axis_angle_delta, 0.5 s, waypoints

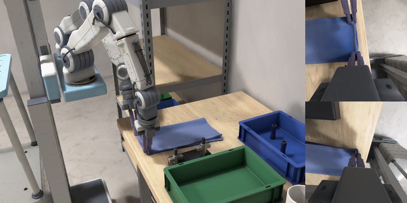R 441 -501 21, 0 23 -97, -100 0 0, 6. L 442 -382 22, -2 -44 -90, -100 4 0, 6. Camera 178 -1420 699, 27 85 -45, 94 -34 -6

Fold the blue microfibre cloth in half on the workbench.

right position: 6.2 -0.3 9.1; rotation: -1.00 0.02 0.00 2.6; gripper: 0.0
left position: 5.7 -0.8 8.9; rotation: 0.31 -0.79 0.53 2.4; gripper: 0.0
